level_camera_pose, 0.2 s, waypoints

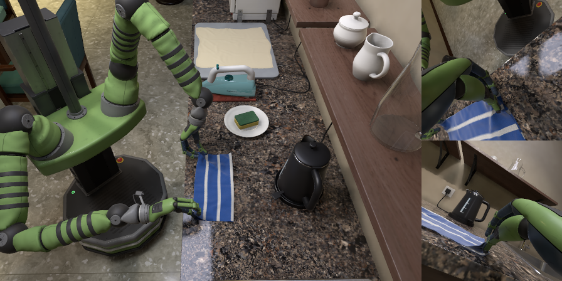R -49 959 499, 83 56 6, 56 -83 0, 15, tips 15 26 146, 23 56 144, 6 56 144. L -30 964 768, 41 88 -26, 91 -40 9, 18, tips 15 -25 146, 23 -58 144, 6 -58 143. Camera 991, 1 76 65, 100 -1 0
R488740375583556506556417500015t500500500i500500500m500500500 L492741442541588474591460509018t500500500i500500500m500500500

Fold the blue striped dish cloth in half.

R487739375583556506556417500022t500496500i500504500m500504500 L492741442541588474591460509026t500505500i500495500m500496500
